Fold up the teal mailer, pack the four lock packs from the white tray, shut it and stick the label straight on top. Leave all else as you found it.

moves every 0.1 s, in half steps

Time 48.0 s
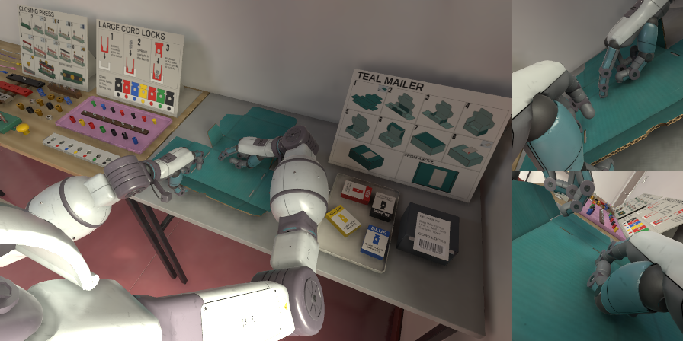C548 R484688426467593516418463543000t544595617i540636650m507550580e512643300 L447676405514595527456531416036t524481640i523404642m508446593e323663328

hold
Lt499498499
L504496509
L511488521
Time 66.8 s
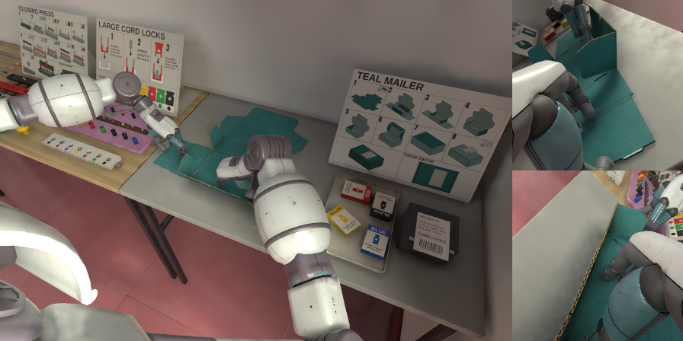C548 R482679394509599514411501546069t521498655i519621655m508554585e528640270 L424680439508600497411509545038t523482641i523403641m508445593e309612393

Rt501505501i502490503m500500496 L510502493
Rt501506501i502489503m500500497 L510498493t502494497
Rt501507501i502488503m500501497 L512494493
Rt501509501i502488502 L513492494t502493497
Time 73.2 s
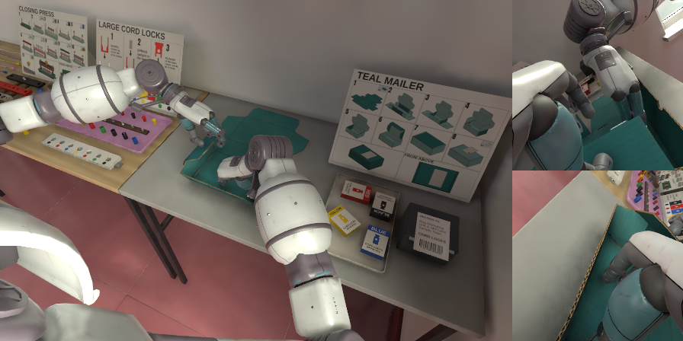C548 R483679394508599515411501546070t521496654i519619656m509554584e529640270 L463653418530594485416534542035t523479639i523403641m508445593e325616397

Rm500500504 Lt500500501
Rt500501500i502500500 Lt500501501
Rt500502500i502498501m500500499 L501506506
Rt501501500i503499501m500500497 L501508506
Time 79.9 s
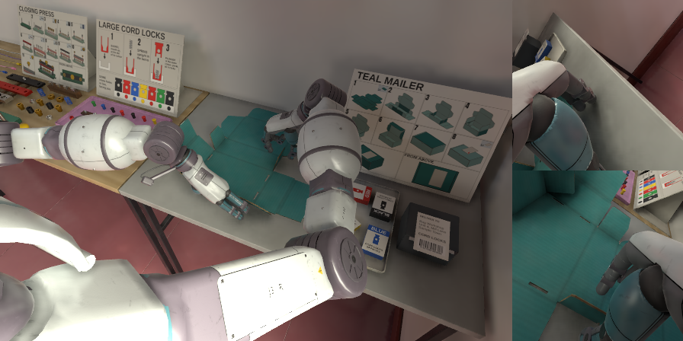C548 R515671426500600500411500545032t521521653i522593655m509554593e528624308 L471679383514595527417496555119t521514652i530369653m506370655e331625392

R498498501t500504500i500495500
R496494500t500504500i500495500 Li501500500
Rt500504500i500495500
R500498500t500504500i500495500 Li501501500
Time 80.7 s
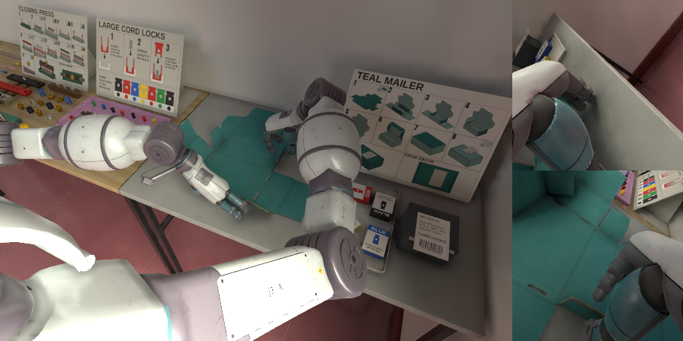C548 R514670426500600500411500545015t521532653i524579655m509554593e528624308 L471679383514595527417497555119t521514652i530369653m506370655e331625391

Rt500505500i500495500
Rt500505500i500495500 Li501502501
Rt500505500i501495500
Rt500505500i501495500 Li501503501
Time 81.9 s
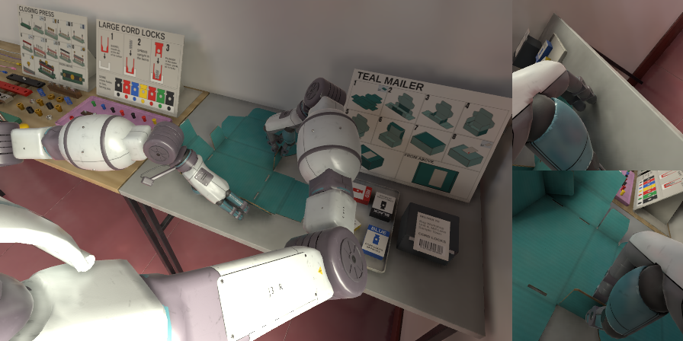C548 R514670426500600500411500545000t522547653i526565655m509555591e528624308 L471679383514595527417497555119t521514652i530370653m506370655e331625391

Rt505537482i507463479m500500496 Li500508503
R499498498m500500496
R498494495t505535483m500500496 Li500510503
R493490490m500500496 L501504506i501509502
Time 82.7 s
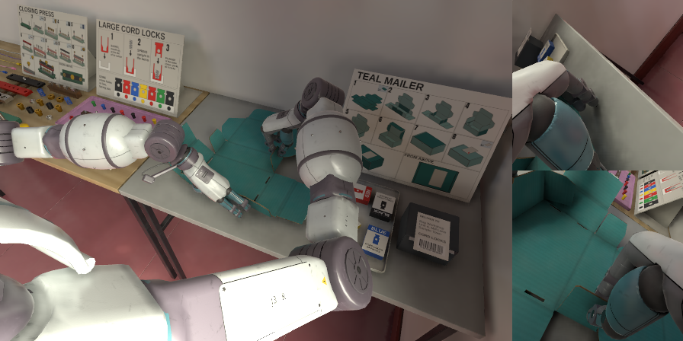C548 R512667422501600500411500545000t521549652i525565655m509555581e530626303 L472678385515595526417498555119t524515652i531376655m506370655e332625392

R483492470 L508506518t497498500i499509502
R479500468i508462479m500501499 Lt495498501
R478504464 Lt493497501
R478508464 L504506514m496499499
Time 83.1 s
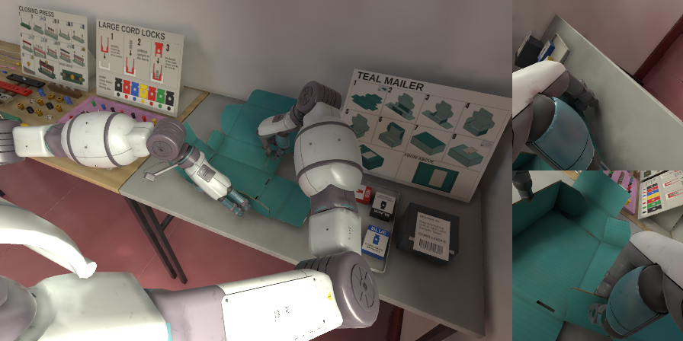C548 R509665416501600501411500546000t521551651i526561654m509555579e532628297 L472678385515595526417498556119t525515652i530378655m509371655e332624392

R480512465t506531485i507467481 Lt493497500m495498500
R481518467 Lt492498500i500508502
R483520470 Lm495498500
R484520474
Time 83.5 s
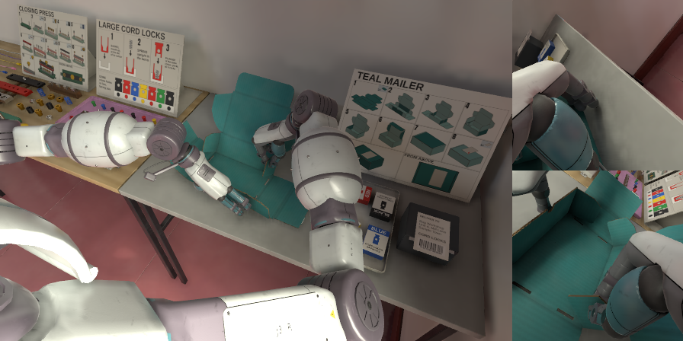C548 R506667409501600501411500546000t521551651i526562654m509556579e532630291 L472678386515595526417498556118t522513652i530378656m507370655e332624392

R485526476 Lm495498499
R488532481 Lt495500499i500507501
R492536486 Li500506501
R497534493 Li500505501
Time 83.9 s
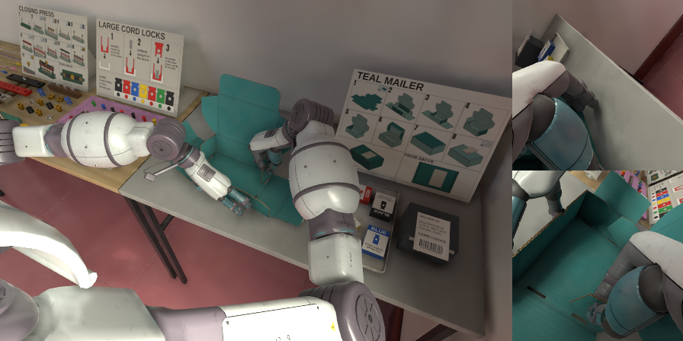C548 R503670405501600501411500546000t523551651i525562654m509556579e532632287 L472678386515595526417498556119t519513652i530378656m504370654e332624392

R499532498
R502522504 Lt499501500m500499500
Lt500501499m501500500
Lt501501499
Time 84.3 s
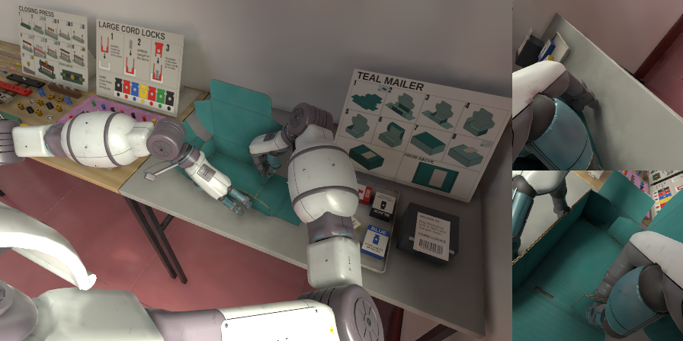C548 R503672405500600501411500545000t523551651i526562654m509556579e532633286 L472678386515595527417498556119t518513651i530378656m503369654e333624392

Lt501500499i500504500m501500500
Lt501499500m501500501
Rt503533484 Lt502500501m501500500
L495500502500494500500t501489502i500505501m501503500
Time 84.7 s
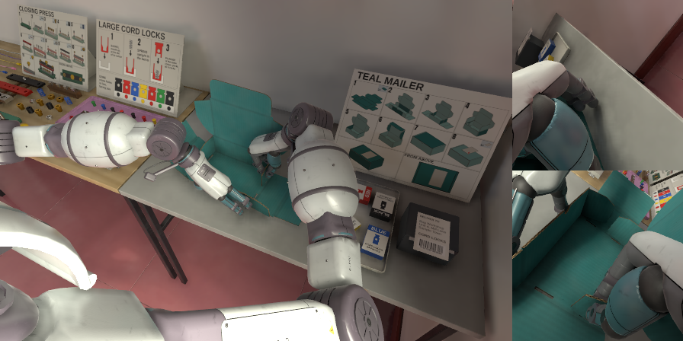C548 R503672405500600501411500545000t523550652i525562654m509556579e532633286 L472678386515595527417498556119t520513651i530378655m505369655e333624392

R504524505 L472478486494484496500t501486502i500505500m501507500
R504526505 L448452477486470489500t500485501i500506499m500510500
L432434488477452482500t500488500i500506499m500510500
L423432508469438474500t500494500i500508500m500510500
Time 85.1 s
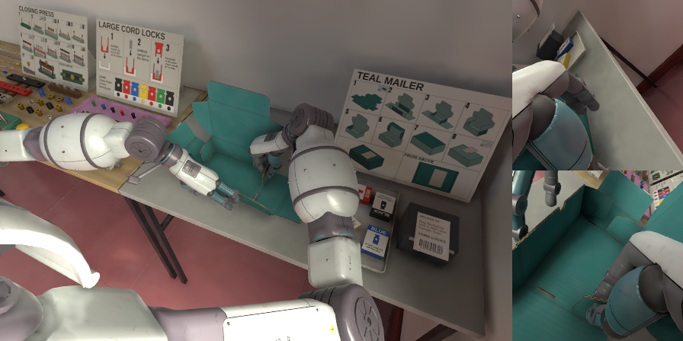C548 R503673405500600501411499545000t523550652i525563654m509556579e532633286 L464670383517596521408508538093t521496653i530386655m506379654e319625387

R501522502 L421434519466432471500t500494500i500505500m500511500
L421438524467432471500i500505500m500511500
L423446529475432474500i500504500m500505500e395506415
L428458534484432479500m500504500e413512411
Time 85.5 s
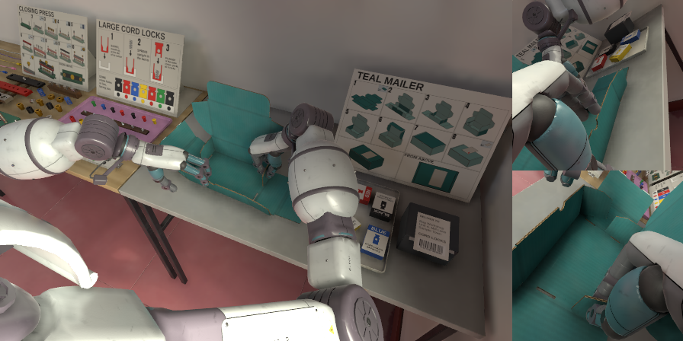C548 R503673405500600501411499545000t523549652i525563654m509556579e532633286 L448657386529595511405530488077t521490653i530393655m506392654e294627371

L430470544495432483500t501487500i500507500m500504500e439534400
Re502498504 L429482553501428488500t500499500i500501500m500501500e464556389
L428488560506424493500i500499500m500501500
L427488567508420494500t500506500i500497500
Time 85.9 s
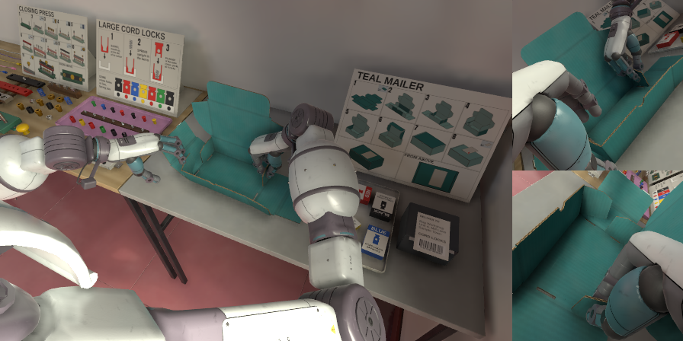C548 R503672405500600501411499546000t522548652i525564655m509556579e532632286 L433652396531592523426538445071t521487653i530396655m506394654e285635351

L427492571511418495500t500503500
L427494571511418495500
L444508571506420499500e597586416
L466530572499424503500e625582445
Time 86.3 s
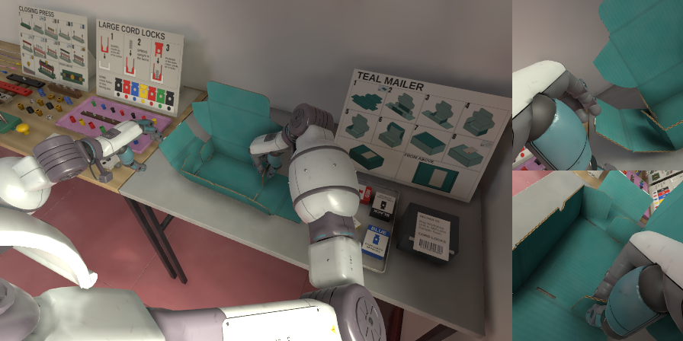C548 R503672405500600501411499546000t522548652i525564655m509556579e532632286 L418651410517590540467544416074t521489653i530395655m506395654e296651330

L501556567492438506500e639572474
L530576554486454508500e637558494
L537562534488472507500
L522532516493488505500
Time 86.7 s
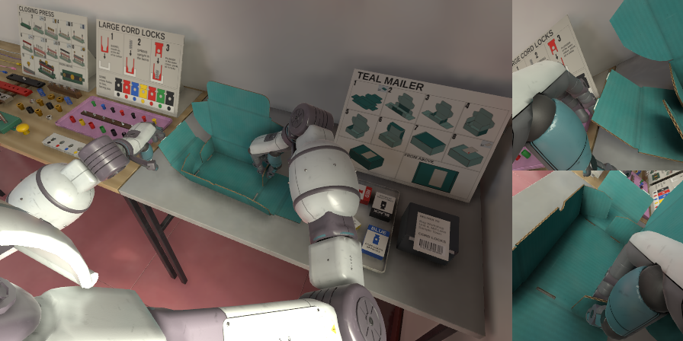C548 R503673405500600501411499546000t522548652i525564655m509556579e532632286 L420663420501593536496536407074t521489653i530395655m506395654e321663327

hold
hold
L502502504
hold
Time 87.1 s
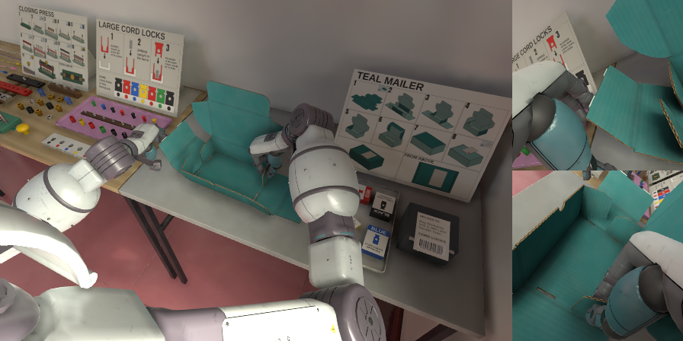C548 R503672405500600501411499546000t522548652i525564655m509556579e532632286 L420663421500594535496535407074t521489653i530395655m506395654e322663328

hold
L502502505
hold
hold
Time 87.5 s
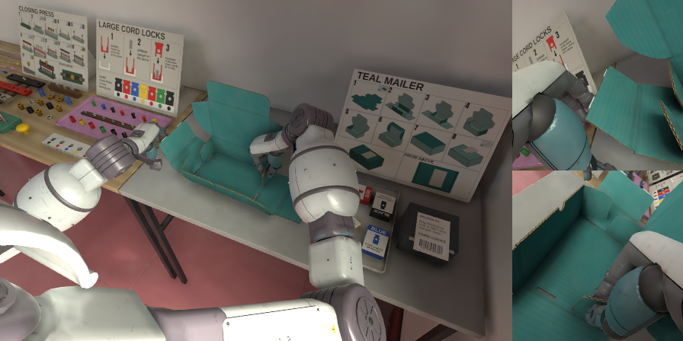C548 R503672405500600501411499545000t522548652i525564655m509556579e532632286 L420663421500594535496535407074t521489653i530395655m506395654e322663328

L502502504
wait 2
L520502487511498500500
L540502472523498497500
L552504460527498497500
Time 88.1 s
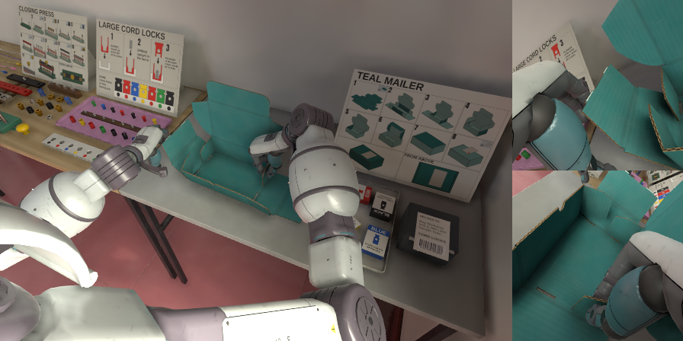C548 R503673405500600501411499546000t522548652i525564655m509556579e532632286 L425663418501590544498544410074t521489653i530395655m506395654e324664325

L553502462528496499500e526512465
L555502467526492500500e544514470
L556502473522490501500e554514474
L558502483515498500500e544510492
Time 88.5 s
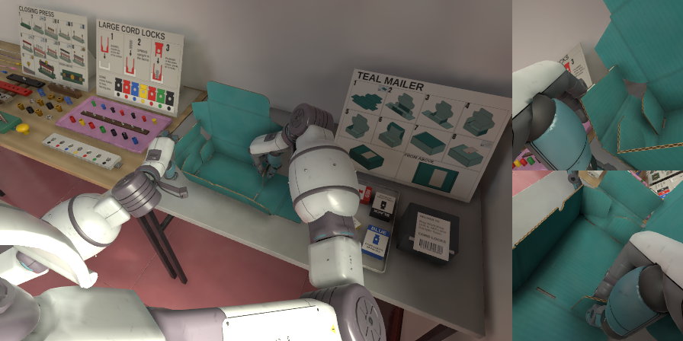C548 R503672405500600501411499546000t522548652i525564655m509556579e532632286 L436662412498581558502558419075t521489653i530395655m506395654e332667318

L559500496509512500500i501500500
L548502510503528501500
L538502516497538499500
L527504517493546499500
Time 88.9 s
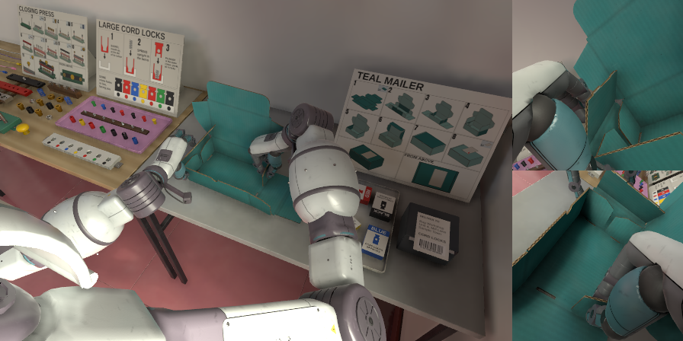C548 R503672405500600501411499546000t522548652i525564655m509556579e532632286 L445662413509580559486560421076t520491653i530394655m506395654e331666323

L523504514491548500500e423464573
L518504512488548503500t502498500
L517506510486548504500
L516506506485548505500
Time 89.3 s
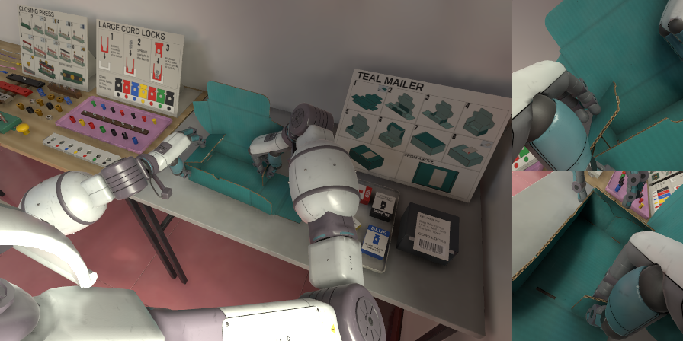C548 R503672405500600501411499546000t522548652i525564655m509556579e532632286 L449663414523584549463554425077t520491653i530394655m506395654e317659338

L515508504484548507500t503497500e436434598
L516512506477540512500i500502500e460430607
L517514510471532519500i500503500
L518516507469530524500t502496501
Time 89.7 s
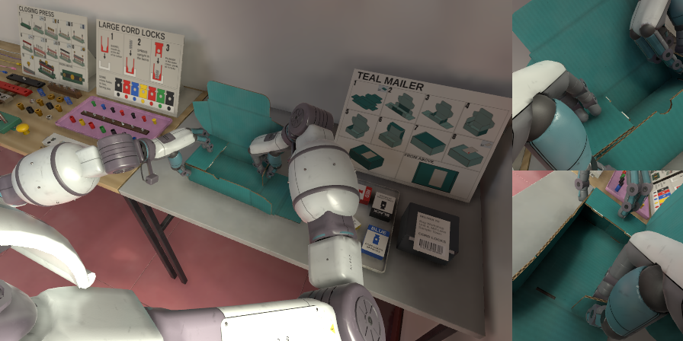C548 R503672405500600501411499546000t522548652i525564655m509556579e532632286 L452664414525593528437538433078t522492653i530395655m505393654e310646358

L517520504472532525500t501495501i500501500
L511516504479522518500t501494501i500499500
hold
Lm500502501
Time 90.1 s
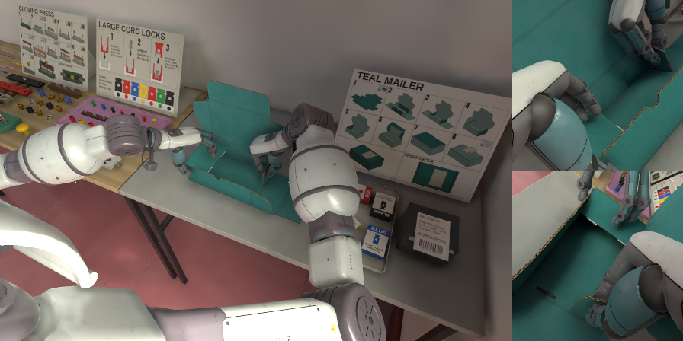C548 R503672405500600501411499545000t522548652i525564655m509556579e532632286 L453665413518597516425524438076t523490654i530395655m506393654e311638370

Lm500503501
Lt499495500
L505512507494500507500m500504500
L508520508486502519500
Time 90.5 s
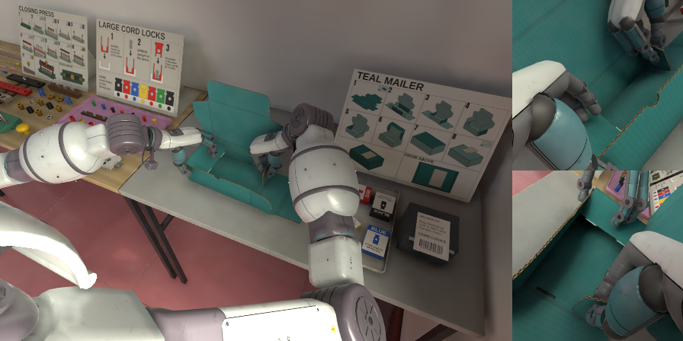C548 R503672405500600501411499546000t522548652i525564655m509556579e532632286 L453666413516598514425521438076t523490654i530395655m506394655e312638371

L509526511479502527500t498495499
L508528514472498530500t498495499m500503500
L503526516469488529500
L501520517469480524500
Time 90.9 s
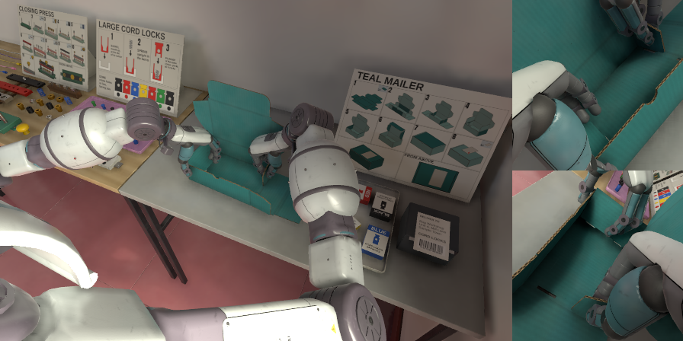C548 R503672405500600501411499545000t522548652i525564655m509556579e532632286 L454670414497600496426495433073t522488653i530395655m506396655e322636379

L495516518476470519500m499501500
L488512518485462511500
L483510512494464507500t499499500i500498500m498499500
L480510504502474505500t500503500i500495500m497496500e499508494
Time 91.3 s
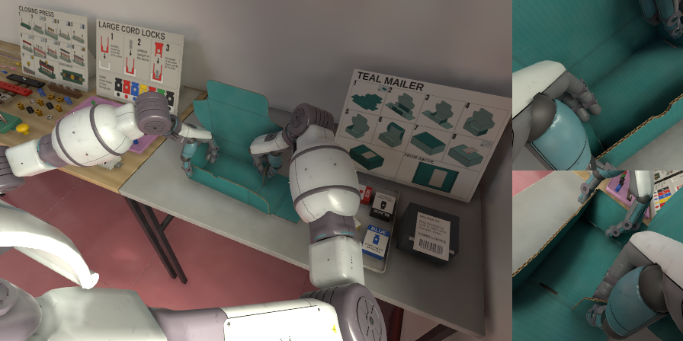C548 R503672405500600501411499545000t521548652i525564655m509556579e532632286 L452671415494599486442485420074t520487653i530393655m507393655e329638379

L478508501510500502500t501506501m497496500e475494498
L473510503514534496500t501506500m497497500e440478502
L465512511516554491500t501494500i500505500m498505500e417464504
L465514515515560489500t500495500i500505500m499505500
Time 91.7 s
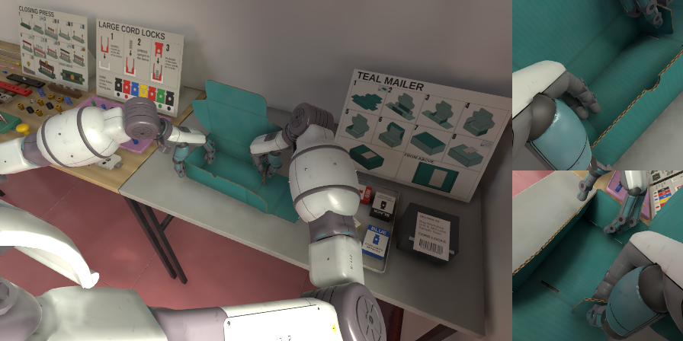C548 R503672405500600501411499545000t521548652i525564655m509556579e532632287 L447673416495600497423495436078t521489653i530393655m506389655e319634379

L470512517512552488500t500495500i500505500
L477512517510540489500t500496500i500505500
L484510514507524490500t500496500i500505500m499505500
Li500505500m499500500
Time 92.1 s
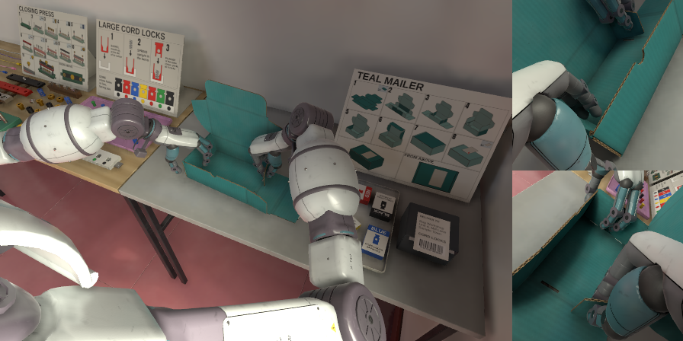C548 R503672405500600501411499545000t521548652i525564655m509556579e532632287 L444674418503600505409504458070t521484653i530399655m507389655e308628380

Lt500497500i500505500
L496504506500498500500t500497500i500505500
Lt500497500i500505500m499500500
L498504505t500497500i500505500
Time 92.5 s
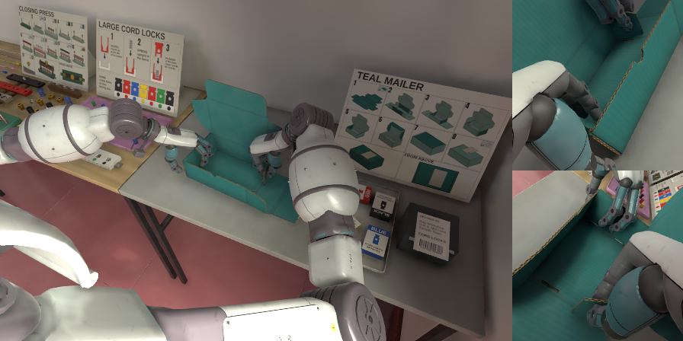C548 R503672405500600501411500545000t521548652i525564655m509556579e532632287 L444674418503600505409505459065t521481653i530405655m507387655e307627380

Lt500497500i500505500m499500500
Lt500497500i500505500
Lt500497500i500505500
Li500505500m499500500
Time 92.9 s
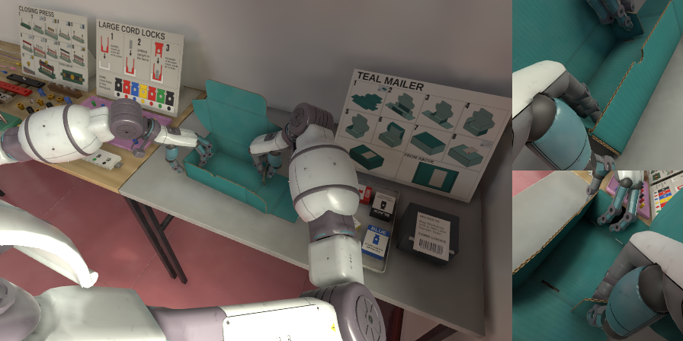C548 R503672405500600501411500545000t521548652i525564655m509556579e532632287 L444674418503600505409505458058t522478653i530412655m507386655e307627380

Lt500497500i500505500
Li500505500
Lt500497500i500505500
Lt500497500i500500499
L500504504500502500500i500499500
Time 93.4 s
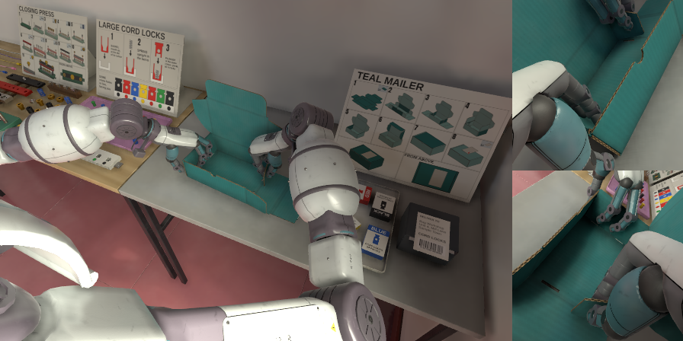C548 R503672405500600501411500545000t521548652i525564655m509556579e532632287 L444674418503600505409505458053t522474653i530416654m507386655e307627380

L497506508510524493500t500497500i500499500
L495510513520548487500
L494510516530560483500t500497500m499500500
L496508515531562480500
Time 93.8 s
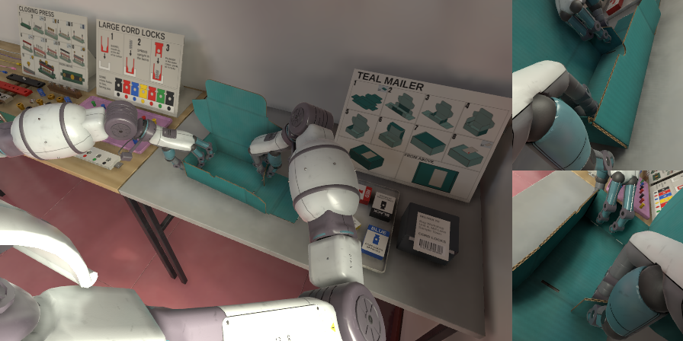C548 R503672405500600501411500545000t521548652i525564655m509556579e532632287 L443675420515597517402517491050t522471653i530414655m506386655e301622381

L496508515530558483500t499497500
L498506516529554485500e483438536
L502504514528550490500t500497500e494446536
L502502514530550493500e503464527
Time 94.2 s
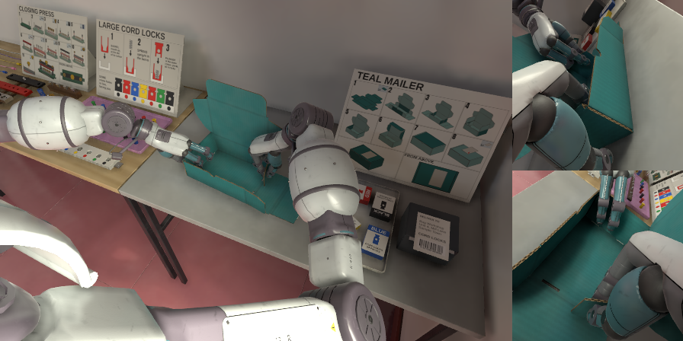C548 R503673405500600501411500545000t521548652i525564655m509556579e532632287 L444675423532590528408523532048t521468653i530413655m506386655e297611387

L505502511529550496500t500498500
L504500509521536497500t500498500
L503502507509518500500t500498500
L504504500507500510500t500498500
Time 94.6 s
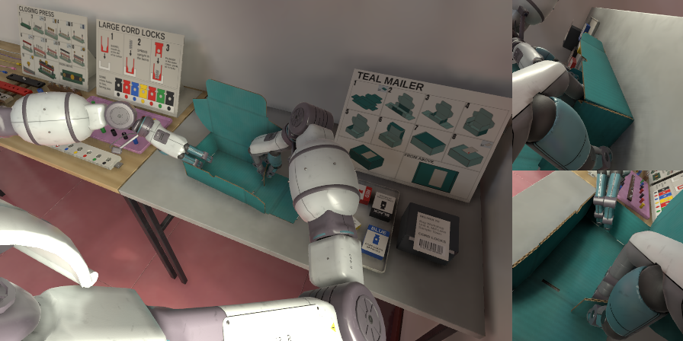C548 R503673405500600501411500545000t521548652i525564655m509556579e532632287 L445675424539586532417518553045t522465653i530413655m506386655e299609389

L509504496509490520500t500498500
L512504493511486526500
L511502495514484527500t500498500
L506500499511488519500
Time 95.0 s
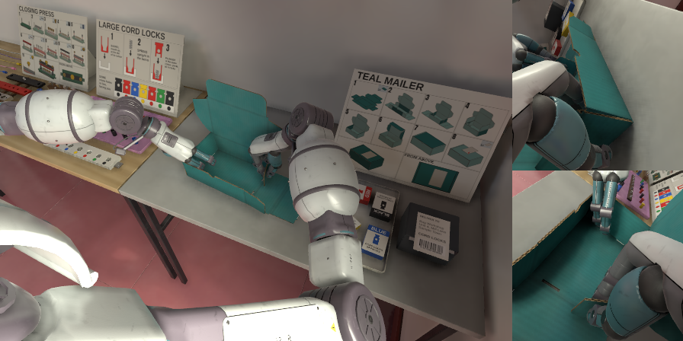C548 R503673405500600501411500545000t521548652i525564655m509556579e532632287 L446675423521588542411499545043t522463653i530414655m506386655e303608393

hold
Lt499498500
hold
Lt500498500
Lt500498500
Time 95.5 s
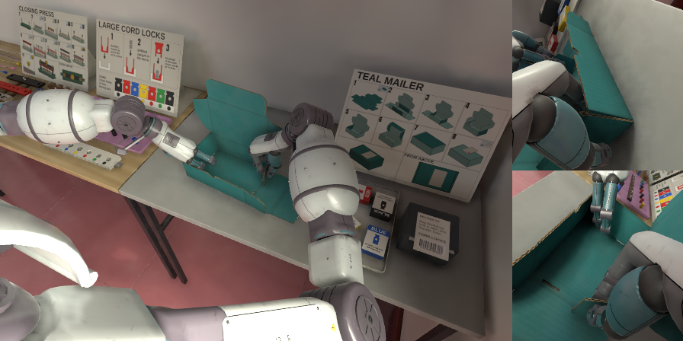C548 R503673405500600501411500545000t521548652i525564655m509556579e532632287 L446675423519588543410497544041t521461653i530414655m506386655e305608393

Lt500498500
Lt500498500
Lt500498500
L498504501t500498500
Lt500498500
Lt500498500
Lt500498500
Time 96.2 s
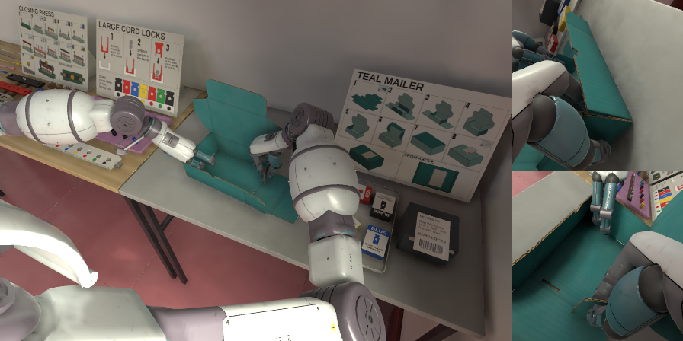C548 R503673405500600501411500545000t521548652i525564655m509556579e532632287 L445675423519588543410497544036t522456653i530413655m506386655e304608393

Lt500498500
Lt500498500
hold
Lt499498500
hold
Lt500498500
Lt501495498i500507499m500503500
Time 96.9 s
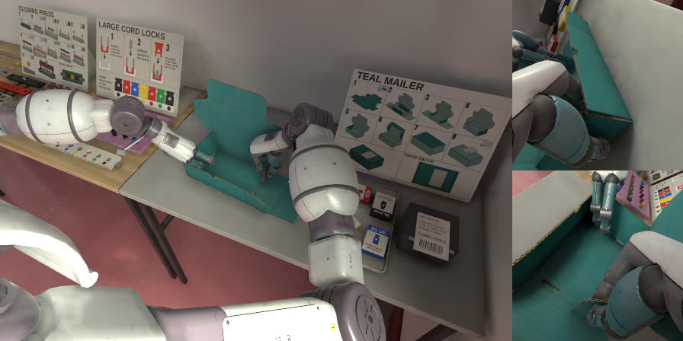C548 R503673405500600501411500545000t521548652i525564655m509556579e532632287 L445675423519588543410497544033t521453653i530413655m506386655e304608393

Lt502481492i500516496m500508500
Lt504469485i500525492m500513499
Lt504467483i500525491m500511498
Lt504469485i499525492m500508499
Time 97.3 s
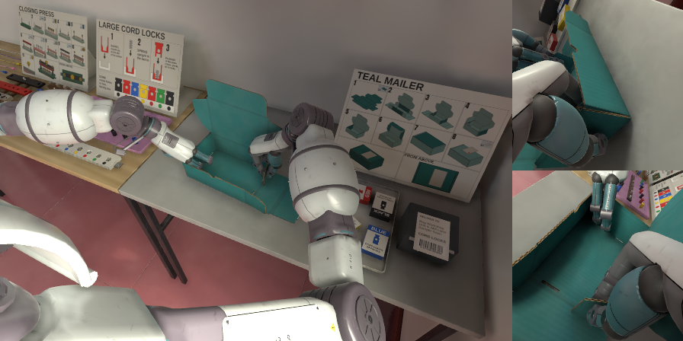C548 R503673405500600501411499545000t521548652i525564655m509556579e532632287 L445675423518588543410497544017t522447650i531418654m506399653e304608393

Li499525492
hold
Li499524491
Rt505533485i507465481
Rt502517494i503482493
Rt500500499i499500500
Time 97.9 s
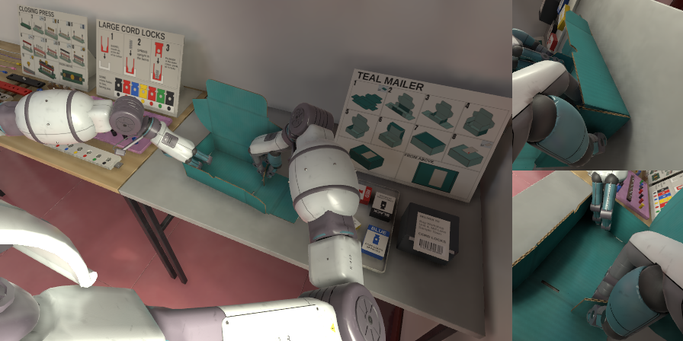C548 R503673405499600501411499545000t521548652i525564655m509556579e532632287 L444675423518588543410497544014t522446650i530420654m506402653e304608393

Rt500499500i500501500
hold
Rt501500500i500500499 Lt505471486i499526490m500503499
Rt501500500i500501500
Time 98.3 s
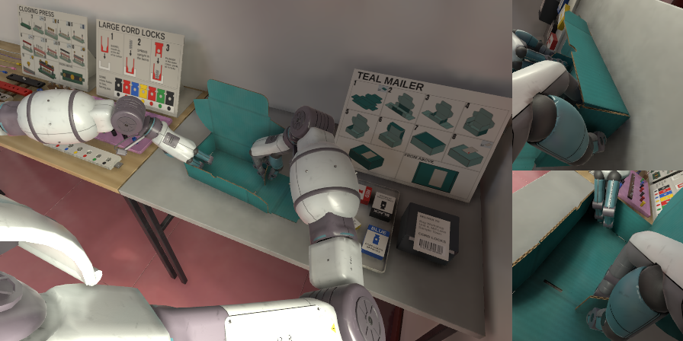C548 R504675405499600501411499546000t521545652i525566655m509556579e532633286 L445676424518589543410497544012t522444650i530420654m506404653e304608393

Rt501496500i500506500m500500502
Rt501490500i499512499m500497506
Rt501487500i498514499m500499506
Rt500488500i498513500m500500512
